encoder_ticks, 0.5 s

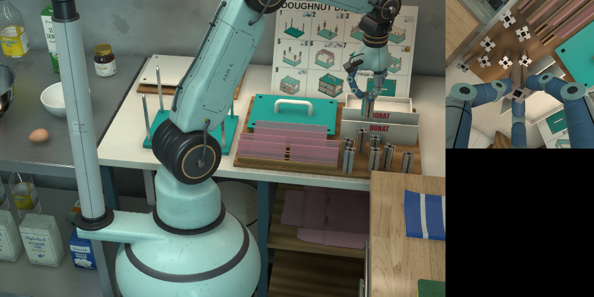R joints 50 22 90 7 63 -72, 333 -394 207, 1 -1 -100, 95 33 1, 19, tips 0 -16 144, 17 7 145, -17 8 145. Torso joints 280. Base. Camera -1046 -285 1088, 77 16 -61, 17 -98 -3
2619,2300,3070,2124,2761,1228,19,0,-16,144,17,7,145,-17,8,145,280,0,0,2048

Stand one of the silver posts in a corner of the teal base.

2544,2186,3211,2124,2733,1359,5,0,-4,138,-6,-1,132,7,-1,131,280,0,0,2048
